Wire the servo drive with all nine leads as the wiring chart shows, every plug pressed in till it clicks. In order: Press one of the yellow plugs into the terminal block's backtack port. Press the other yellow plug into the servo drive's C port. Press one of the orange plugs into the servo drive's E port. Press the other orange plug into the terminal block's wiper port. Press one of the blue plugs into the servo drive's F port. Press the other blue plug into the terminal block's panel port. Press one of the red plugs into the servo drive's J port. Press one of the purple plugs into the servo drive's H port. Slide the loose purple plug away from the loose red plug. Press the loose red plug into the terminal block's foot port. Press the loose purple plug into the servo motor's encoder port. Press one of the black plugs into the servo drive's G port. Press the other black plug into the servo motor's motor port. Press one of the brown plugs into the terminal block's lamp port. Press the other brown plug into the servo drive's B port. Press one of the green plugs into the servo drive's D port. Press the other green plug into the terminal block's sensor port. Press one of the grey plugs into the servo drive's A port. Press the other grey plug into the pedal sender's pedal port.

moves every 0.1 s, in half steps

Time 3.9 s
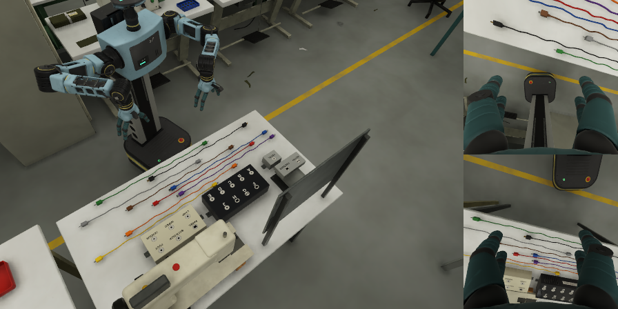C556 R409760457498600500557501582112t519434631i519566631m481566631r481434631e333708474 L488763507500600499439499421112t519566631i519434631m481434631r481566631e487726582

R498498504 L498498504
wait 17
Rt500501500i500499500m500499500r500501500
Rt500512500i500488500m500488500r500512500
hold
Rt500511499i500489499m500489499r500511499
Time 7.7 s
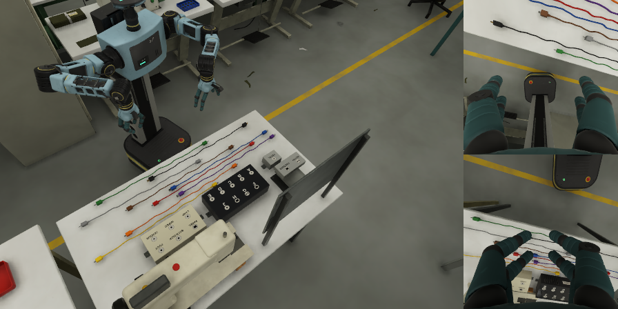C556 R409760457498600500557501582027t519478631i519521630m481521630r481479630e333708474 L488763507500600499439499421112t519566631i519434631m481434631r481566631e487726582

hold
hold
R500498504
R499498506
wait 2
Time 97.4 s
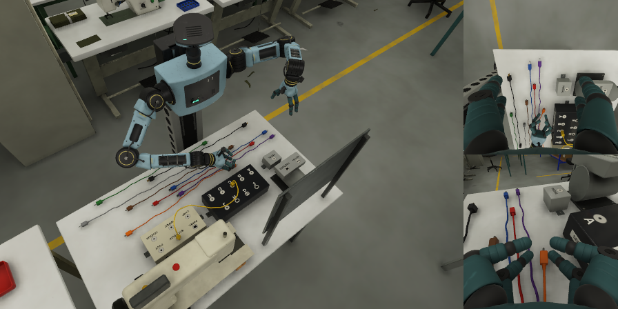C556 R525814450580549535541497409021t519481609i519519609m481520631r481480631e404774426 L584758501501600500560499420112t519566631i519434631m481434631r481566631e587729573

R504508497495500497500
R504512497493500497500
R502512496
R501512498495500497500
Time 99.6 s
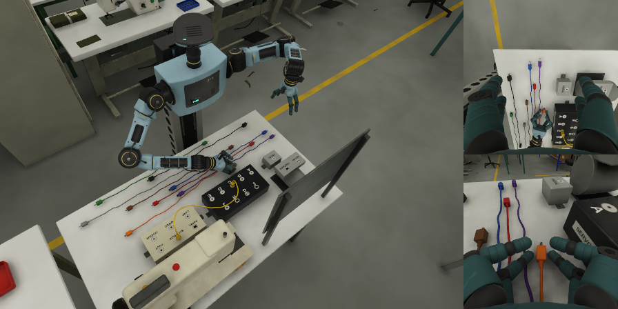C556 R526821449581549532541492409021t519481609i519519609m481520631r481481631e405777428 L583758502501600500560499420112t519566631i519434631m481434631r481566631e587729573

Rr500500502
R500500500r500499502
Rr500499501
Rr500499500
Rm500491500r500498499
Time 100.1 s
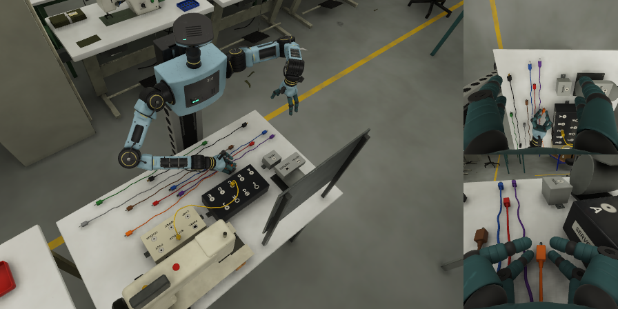C556 R526821449581549532541492409021t519481609i519519609m481520631r481481632e405777428 L583758501501600500560499420112t519566631i519434631m481434631r481566631e587729573

Rm500484494r500504499
Rm500484494r500516495
Rm500484493
Rm500485492
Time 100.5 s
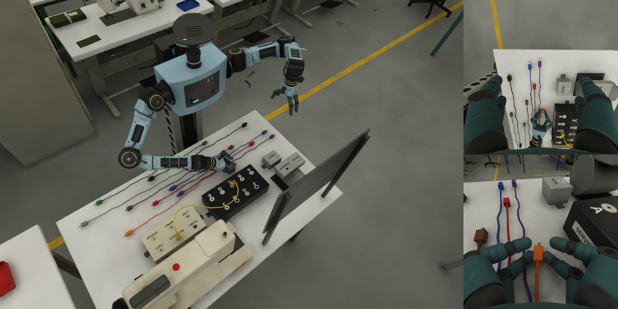C556 R526821449581549532541492409021t519481609i519519609m481509628r481482631e405777428 L584758502501600500560499420112t519566631i519434631m481434631r481566631e587729573

hold
hold
Rm500486493
hold
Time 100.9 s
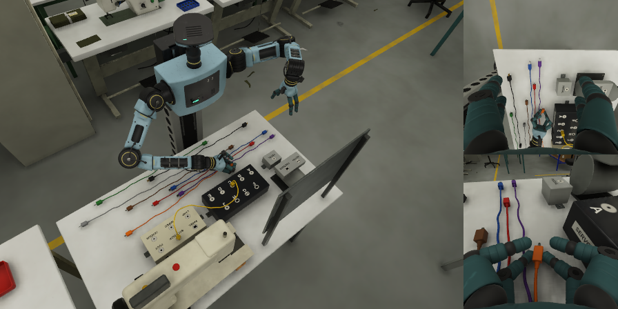C556 R526821449581549532541492409021t519481609i519519609m481508628r481482632e405777428 L584758501501600500560499420112t519566631i519434631m481434631r481566631e587729573

hold
R496484503
R496468505
R495444506
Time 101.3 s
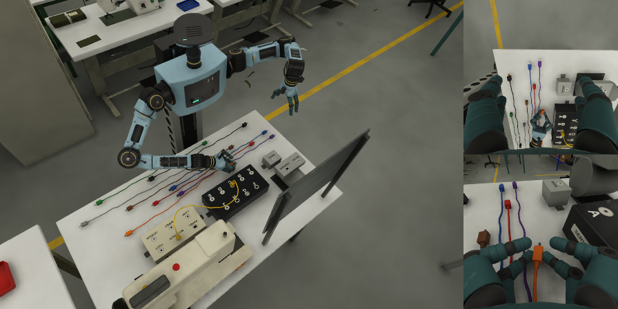C556 R526819449581549532541492409021t519481609i519519609m481508628r481482632e405776427 L584758501501600500560499420112t519566631i519434631m481434631r481566631e587729573

R494430508
R495430506493496506500
R496440503487492509500
R497450496482486516500
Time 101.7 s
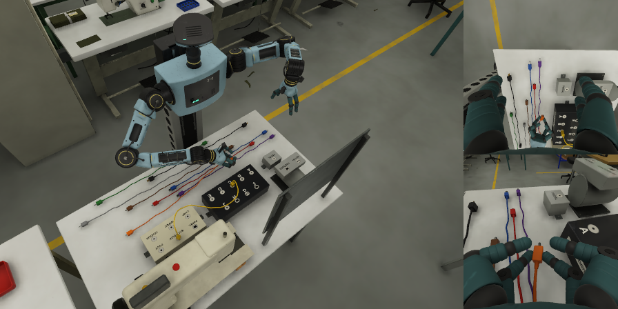C556 R525809450579552532543490410021t519481609i519519609m481508628r481482632e404773425 L583758502501600500560499420112t519566631i519434631m481434631r481566631e587729573

R494456489477484520500
R489458482475482521500
R485458475472480522500
R479460470472480522500
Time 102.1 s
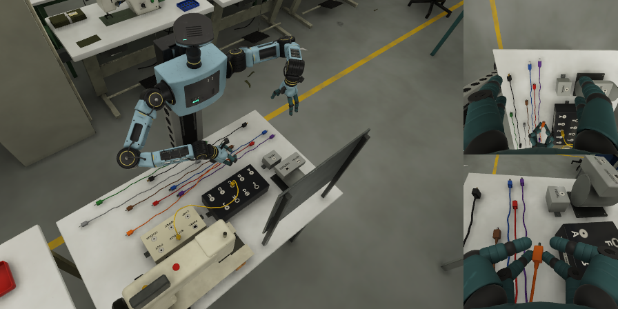C556 R523801447568567531554483418021t519481609i519519609m481508628r481481632e408769421 L584758501501600500560499420112t519566631i519434631m481434631r481566631e587729573

R475464468472480522500
R473468463474480523500
R472470460474480523500
R469474457473480525500
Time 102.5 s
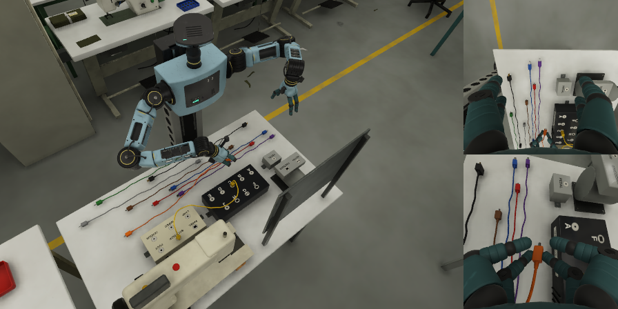C556 R519797441557578527564479426021t519481609i519519609m481508628r481481632e412764417 L584758501501600500560499420112t519566631i519434631m481434631r481566631e587729573

R468478454471482524500
R468482454471482524500
R468484454472482522500
R470486455472480522500
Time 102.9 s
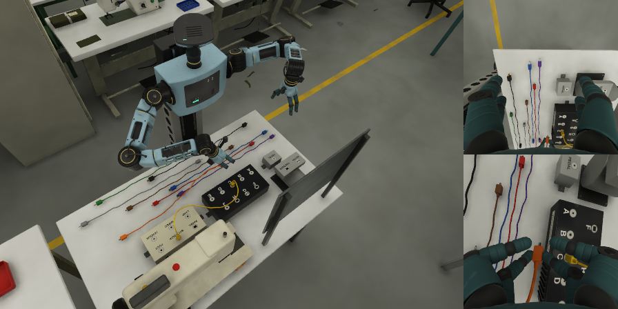C556 R513794433542589518576477439021t519481609i519519609m481508628r481481632e414759414 L584758501501600500560499420112t519566631i519434631m481434631r481566631e587729573

R472490456473480525500
R476494458473480525500
R477496460471482524500
R480496462472482522500
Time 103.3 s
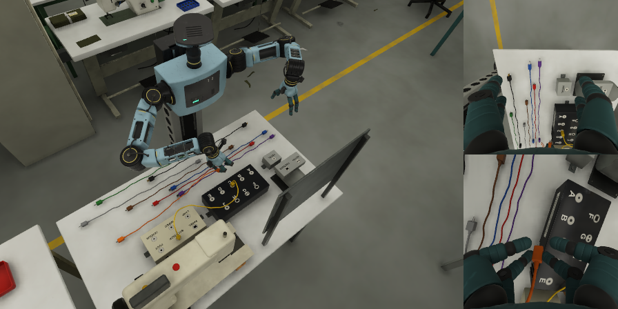C556 R509793425528596508585479451021t519481609i519519609m481508628r481481632e418756413 L584758501501600500560499420112t519566631i519434631m481434631r481566631e587729573

R481498465472482522500
R485500466472482522500
R485502466471482524500
R487504467471480524500
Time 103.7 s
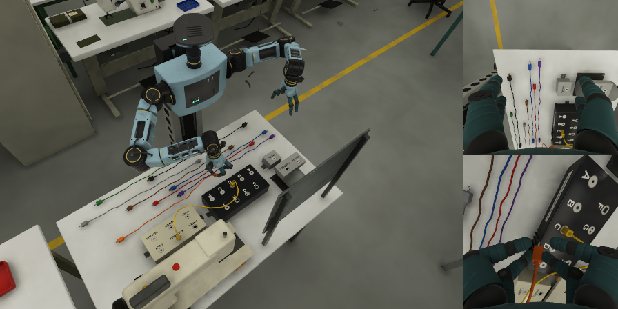C556 R506793419515599494592484464021t519481609i519519609m481508628r481481632e422753411 L584758501501600500560499420112t519566631i519434631m481434631r481566631e587729573

R487504465471480524500
R490504464472480522500
R490506464472482522500
R491508463472482522500
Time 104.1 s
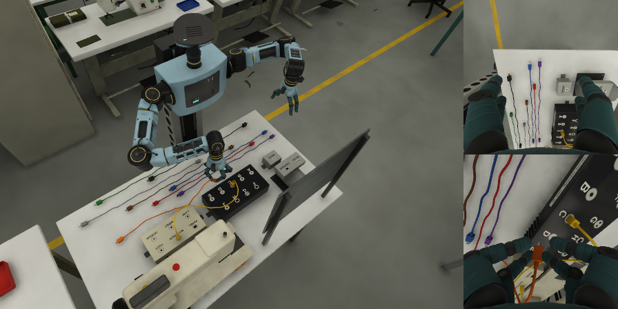C556 R504794412504598480597492477021t519481609i519519609m481508628r481481632e426752411 L584758501501600500560499420112t519566631i519434631m481434631r481566631e587729573

R491508463472482522500e524484496
R491508463472482522500
R490510464472482522500
R490512464472480522500
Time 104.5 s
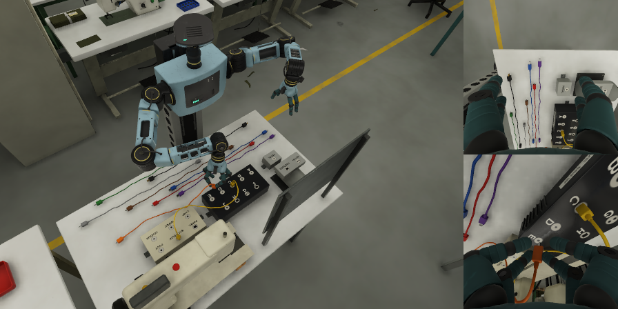C556 R503796406494593465599502488021t519481609i519519609m481508628r481481632e430750410 L584758501501600500560499420112t519566631i519434631m481434631r481566631e587729573

R490516464472482522500
R489524466478486518500
R490532469485490513500
R492538474
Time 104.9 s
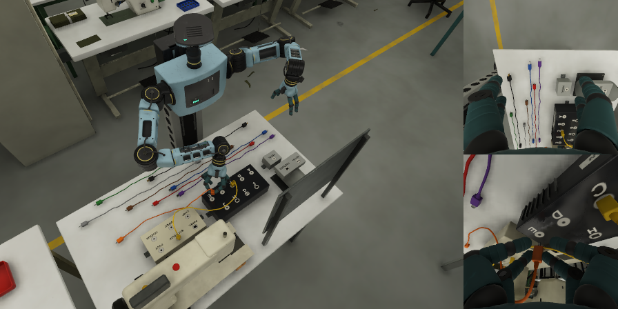C556 R501800400488588454599511495021t519481609i519519609m481508628r481481632e432750410 L584758501501600500560499420112t519566631i519434631m481434631r481566631e587729573

R492540479
R494528489498498499500
hold
hold
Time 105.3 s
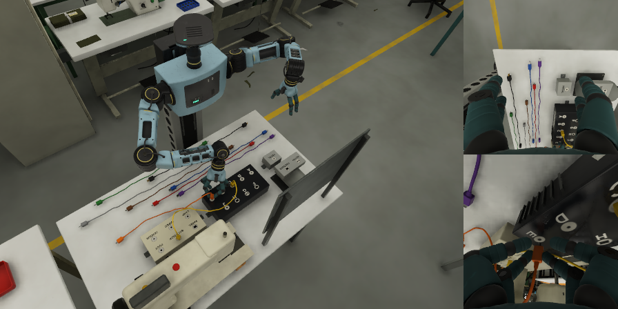C556 R501804397488587452599511496021t519481609i519519609m481508628r481481632e431751410 L584758501501600500560499420112t519566631i519434631m481434631r481566631e587729573

R497500501
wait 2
R498502499498500504500
R500504500497500507500
R501506503493500510500
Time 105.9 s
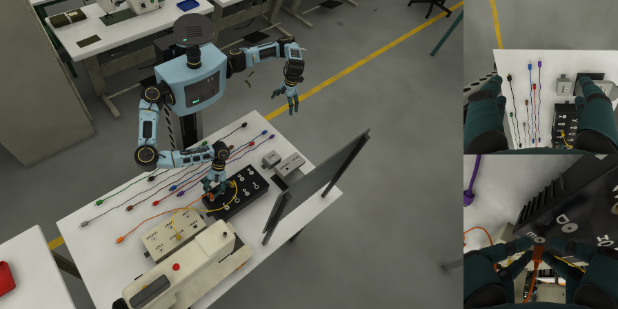C556 R501805397486586452599513496021t519481609i519519609m481508628r481481632e432751410 L584758501501600500560499420112t519566631i519434631m481434631r481566631e587729573

R501506503492500512500
hold
hold
R497500501
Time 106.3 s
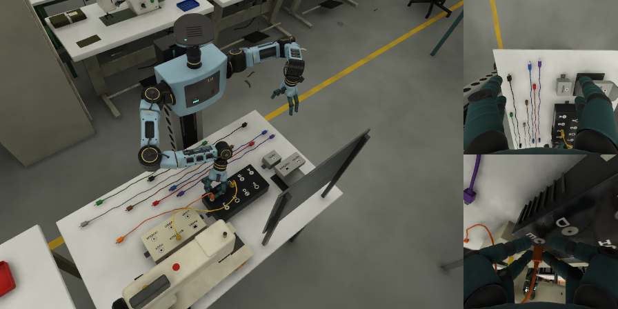C556 R501806397482584449598518495021t519481609i519519609m481508628r481481632e435752411 L584758501501600500560499420112t519566631i519434631m481434631r481566631e587729573

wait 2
R496500503
R496500505
hold
R495500502
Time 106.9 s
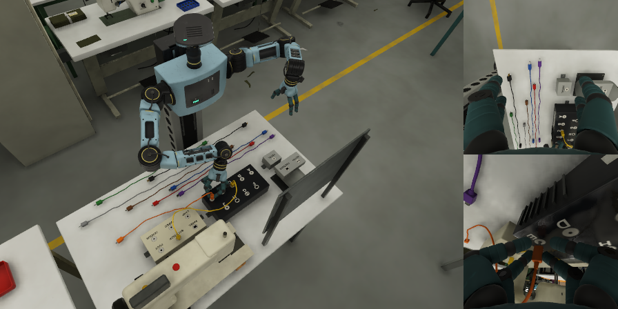C556 R501806398482584449598518495021t519481609i519519609m481508628r481481632e435752411 L584758501501600500560499420112t519566631i519434631m481434631r481566631e587729573

hold
hold
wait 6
R500500500
hold
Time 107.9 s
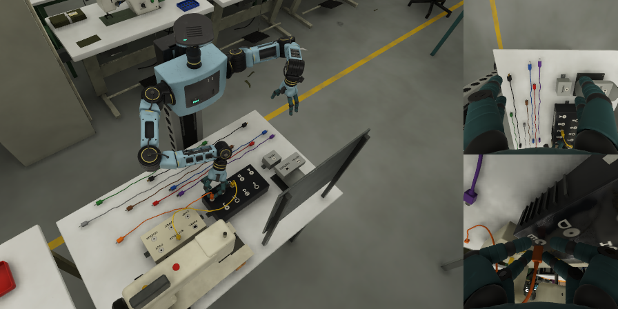C556 R500806398482584449598518495021t519481609i519519609m481508628r481481632e434752411 L584758501501600500560499420112t519566631i519434631m481434631r481566631e587729573

hold
hold
hold
R499502502
R500506500
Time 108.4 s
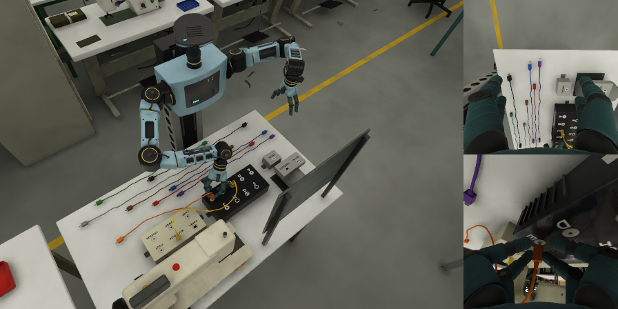C556 R501806398482584449598518495021t519481609i519519609m481508628r481481632e435752411 L584758501501600500560499420112t519566631i519434631m481434631r481566631e587729573

R498510499
R497512501
R497514501
R499512502
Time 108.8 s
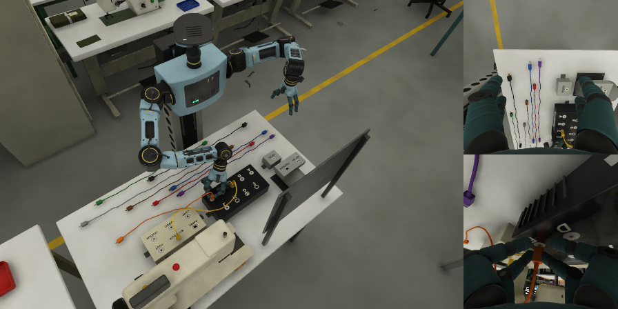C556 R501808398482584449598518495021t519481609i519519609m481505626r481482632e435753411 L584758502501600500560499420112t519566631i519434631m481434631r481566631e587729573

hold
R498508499
R498508499
R498510499
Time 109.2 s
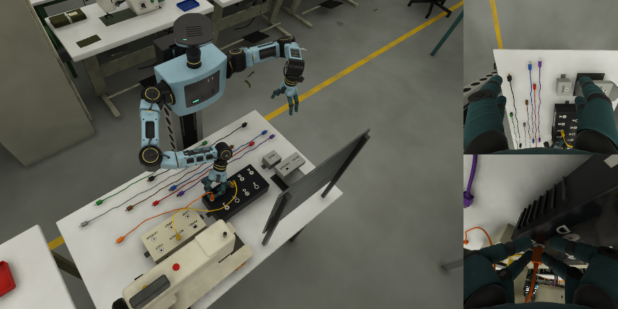C556 R501808398482584448598518495021t519481609i519519609m481504626r481481632e435753411 L584758502501600500560499420112t519566631i519434631m481434631r481566631e587729573

hold
R498510499
hold
R497508501
R496510500
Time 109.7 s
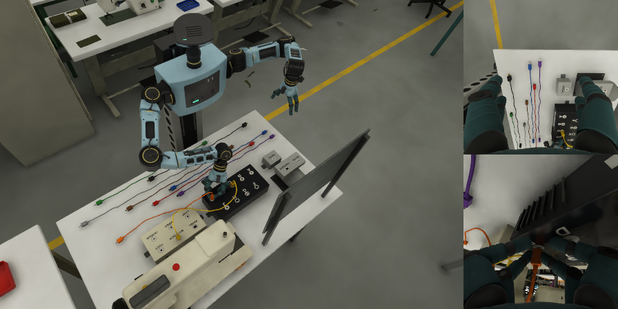C556 R501809398482584449598518495021t519481609i519518609m481504626r481482632e435753411 L584758502501600500560499420112t519566631i519434631m481434631r481566631e587729573

hold
hold
R496510498
R496512498
hold
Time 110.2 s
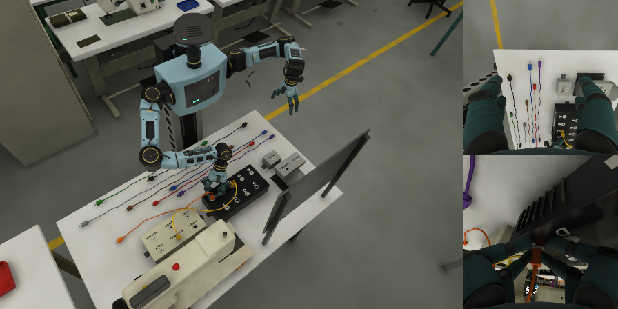C556 R501809398482584449598517495020t519481609i519518608m481504625r481481632e435754411 L584758502501600500560499420112t519566631i519434631m481434631r481566631e587729573

hold
R496510500
hold
hold
Ri500500501m500511502r500489500
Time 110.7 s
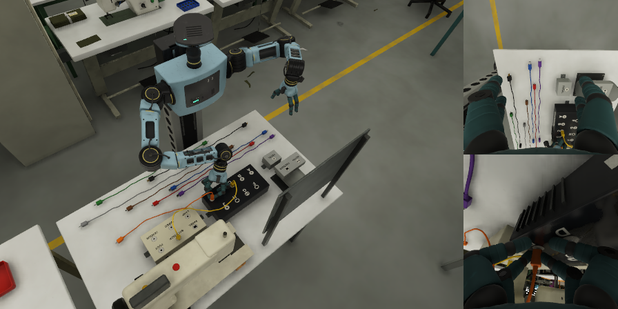C556 R501809398482584449598517495020t519481609i519518608m481504625r481481632e435754411 L584758502501600500560499420112t519566631i519434631m481434631r481566631e587729573

Ri500501500
Ri500500501
Rm500511502r500493500
R495506502i500501502m500512501r500499500
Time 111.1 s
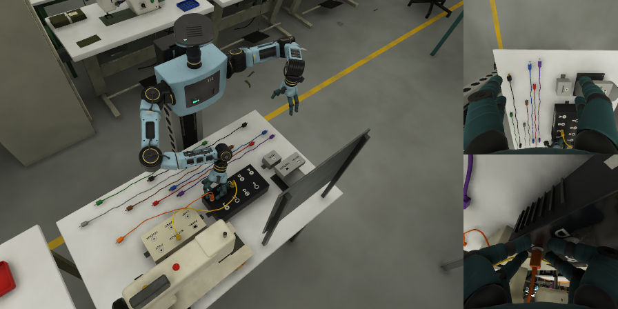C556 R501810397483584449598517495019t519481609i519516606m481515627r481471632e435754411 L584758502501600500560499420112t519566631i519434631m481434631r481566631e587729573

Rm500512501r500501500
Rm500512501r500502500
Rm500514501
Rm500515502
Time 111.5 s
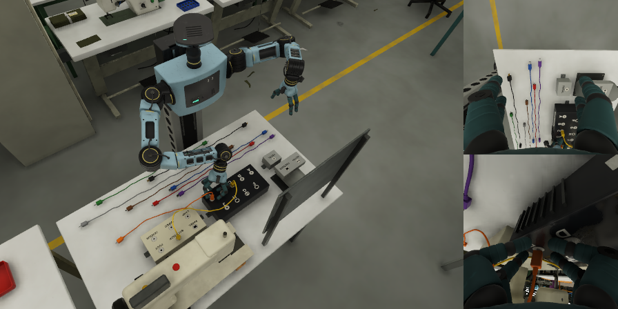C556 R501809398483584449598517495019t519481609i519516606m481524627r481472632e435754411 L584758502501600500560499420112t519566631i519434631m481434631r481566631e587729573

Rm500517502r500501500
Rm500517502
hold
hold
R498494499502498496500
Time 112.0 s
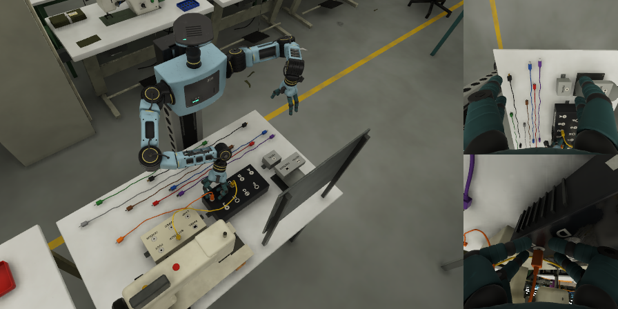C556 R501809398483584449598517495019t519481609i519517607m481529628r481472632e435754411 L583758502501600500560499420112t519566631i519434631m481434631r481566631e587729573

R496486500502496492500
R494478499501494487500m500496501
R491472500500494485500m500489500
R496502503499502502500m500490501
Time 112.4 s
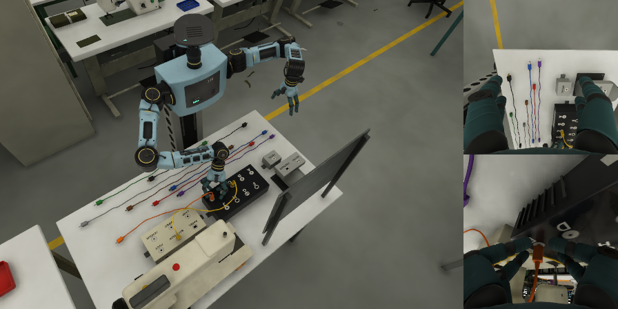C556 R501807397489585449599511497020t519481609i519518608m481532629r481472632e430753411 L584758501501600500560499420112t519566631i519434631m481434631r481566631e587729573

Rr500499499
R502516501
Rm500500501
hold
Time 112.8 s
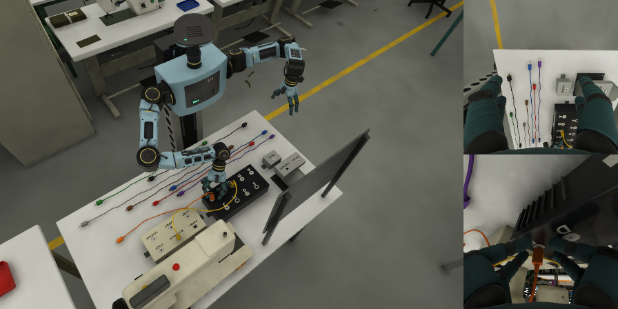C556 R501808398486585449599514496020t519481609i519518608m481528630r481472631e433753411 L584758501501600500560499420112t519566631i519434631m481434631r481566631e587729573

R497496501
R496488500500498496500
R496480500500496491500
R493476501499496488500
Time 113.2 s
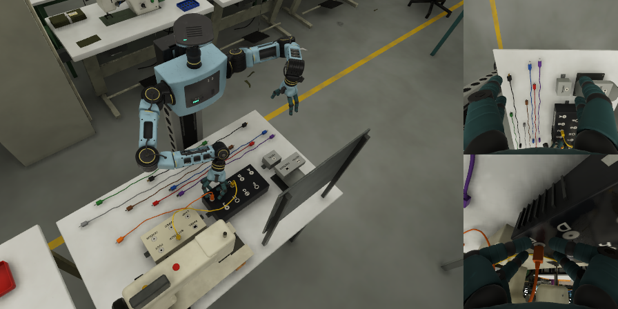C556 R500807398488585449599512497020t519481609i519518608m481528631r481472631e431753411 L584758502501600500560499420112t519566631i519434631m481434631r481566631e587729573

R493476501500496487500
R493476501500496487500
R493478501501496489500
R494484499
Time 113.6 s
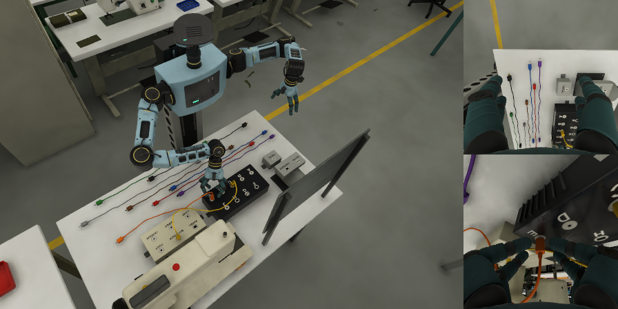C556 R500803398495585448600505499020t519481609i519518608m481528631r481472631e427752410 L584758501501600500560499420112t519566631i519434631m481434631r481566631e587729573

R496492500500498496500
hold
hold
hold
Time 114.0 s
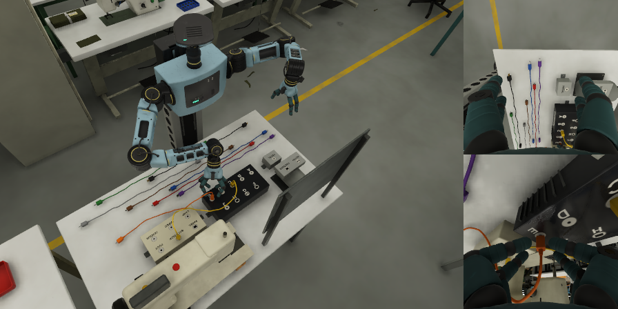C556 R500802398497585448600503500020t519481609i519518608m481528631r481472631e425751410 L584758501501600500560499420112t519566631i519434631m481434631r481566631e587729573

Rm500490500r500510500
Rm500493502r500507502
Rm500493502r500507502
Rm500492501r500509501
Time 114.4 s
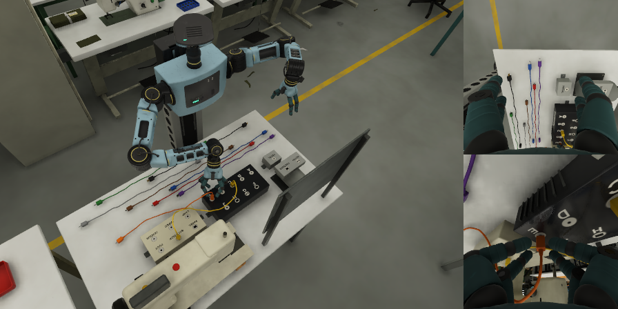C556 R500802398497585448600503500020t519481609i519518608m481521633r481479633e425751410 L584758501501600500560499420112t519566631i519434631m481434631r481566631e587729573

Rm500489499r500511499
Rm500488498r500512498
Rm500492499
hold
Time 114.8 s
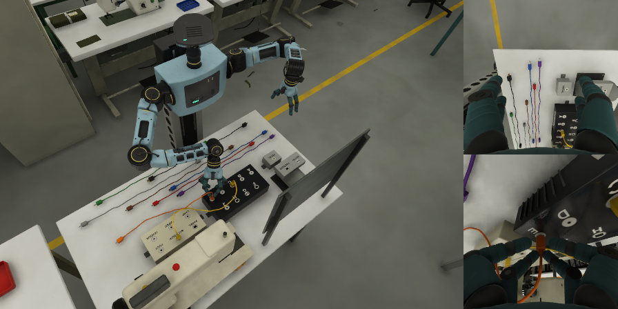C556 R500802398497585448600503500020t519481609i519518608m481510632r481491632e425751410 L584758501501600500560499420112t519566631i519434631m481434631r481566631e587729573

Rm500497499
Rm500495498r500504499
Rm500493498r500506499
Rm500491497r500507498
Rm500490497r500508498
Rm500489496r500509497
R497502501
R497506501
R497510501
R497512501
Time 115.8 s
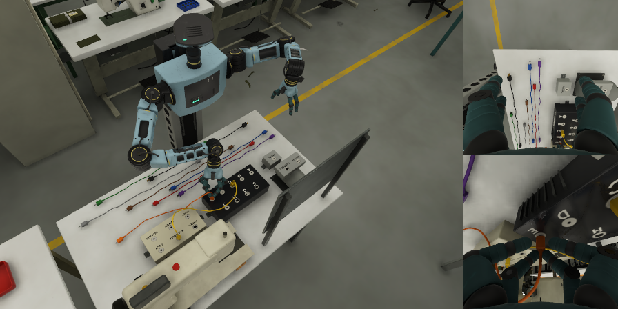C556 R500802398497585448600503500020t519481609i519518608m481509632r481491632e425751410 L584758502501600500560499420112t519566631i519434631m481434631r481566631e587729573

Rm500499499r500501499
R498510499m500499498r500502497
R498510499m500498498r500504497
R498510499m500497497r500505496
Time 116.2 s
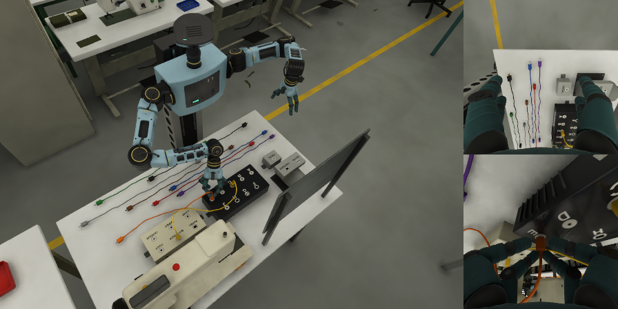C556 R500803398497585448600503500020t519481609i519518608m481509631r481490631e425752411 L584758502501600500560499420112t519566631i519434631m481434631r481566631e587729573

Rm500496498r500507497
R497510501m500495499r500508498
hold
R497510501m500499502r500500502
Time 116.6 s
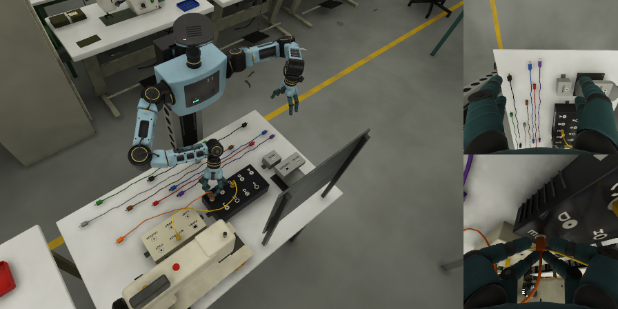C556 R500803398497585447600503500020t519481609i519518608m481509630r481492630e425752411 L583758502501600500560499420112t519566631i519434631m481434631r481566631e587729573

R498512499m500498502r500501502
Rm500496501r500502502
Rm500496501
Rm500496500
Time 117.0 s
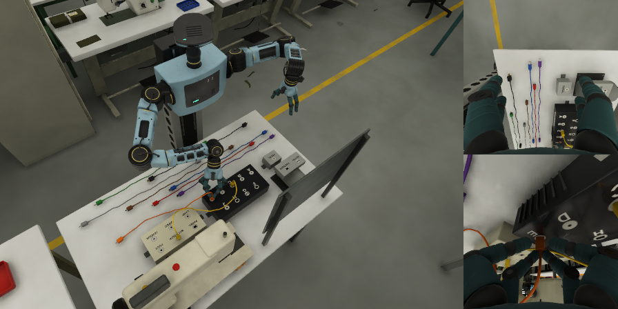C556 R500804398497585447600503500020t519481609i519518608m481508632r481492632e425752411 L584758502501600500560499420112t519566631i519434631m481434631r481566631e587729573

R497510501m500496498r500503499
hold
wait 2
R497502501
hold
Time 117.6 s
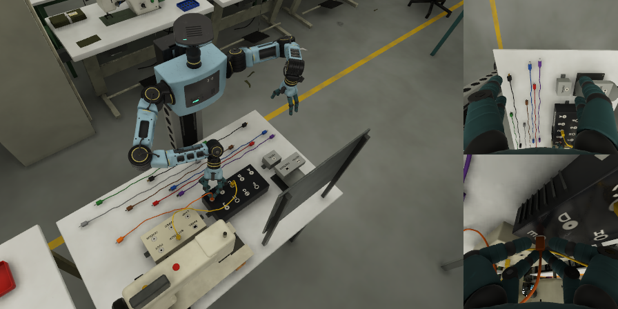C556 R500804397497585447600503500020t519481609i519518608m481508632r481492632e425752411 L584758502501600500560499420112t519566631i519434631m481434631r481566631e587729573

R497500501
R499498502m500500499r500500499
R499496502m500499498r500500498
R498494504m500499497
